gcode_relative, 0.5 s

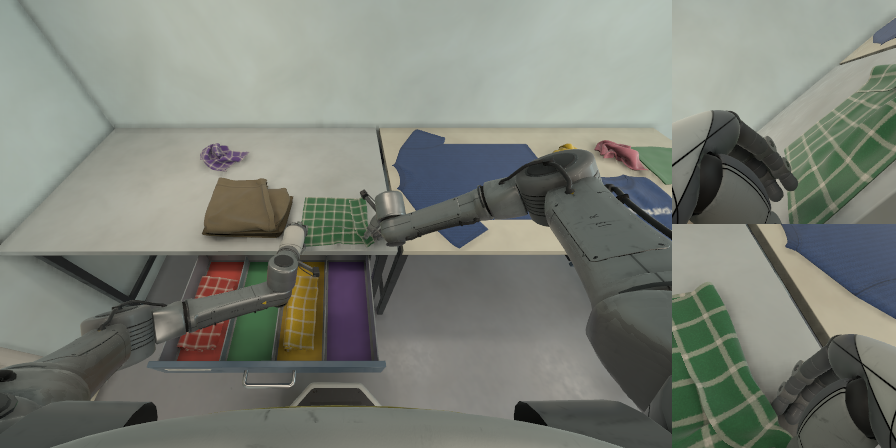R 655 -124 829, -4 44 -90, 61 -70 -37, 29, tips 15 28 134, 25 73 135, 6 75 136, -11 77 133. L 629 117 829, 47 1 -88, -88 8 -47, 31, tips 14 -25 135, 25 -73 135, 7 -73 135, -11 -73 131. Base. Head 0 52. Camera 132 0 1551, 62 0 -79, 0 -100 0

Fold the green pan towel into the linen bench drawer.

T1 G91 G1 X-0.1 Y-5.7 Z21.5 A-1.0 B0.1 C3.3 S28.5
T1 M100 (middle) 1.1 -2.2 -1.1
T1 M100 (ring) 0.1 -6.5 -2.6
T2 G91 G1 X-16.3 Y-0.7 Z20.5 A0.4 B1.1 C0.0 S28.4
T2 M100 (thumb) 1.0 -5.0 -1.2
